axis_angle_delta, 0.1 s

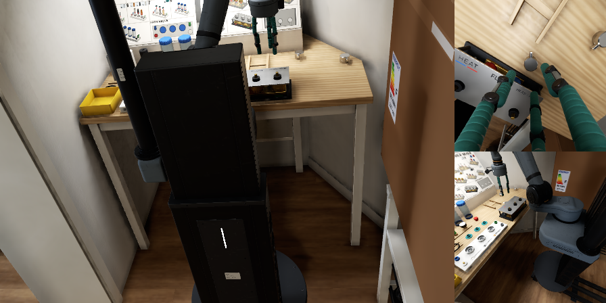R 584 -129 946, 0 0 -100, 97 -24 0, 54. Base. Camera -932 -225 1632, 78 17 -60, 10 -98 -15

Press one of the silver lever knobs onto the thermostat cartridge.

position: 0.1 0.0 -1.4; rotation: 0.98 -0.08 0.19 0.1
